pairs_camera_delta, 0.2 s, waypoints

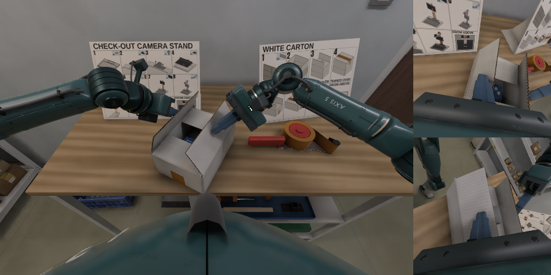R 28 -25 477, -76 53 36, -64 -70 -31, 0. L -101 -77 517, 41 8 91, 89 19 -42, 0. Base. Head 0 48. Camera 1357, 0 -67 -74

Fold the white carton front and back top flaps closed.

R: position x=-10 y=-1 z=+6 rotation rx=+0.2 ry=-0.2 rz=+0.4 grip=+1 | L: position x=+11 y=+7 z=-1 rotation rx=+0.5 ry=+0.0 rz=+0.7 grip=+1
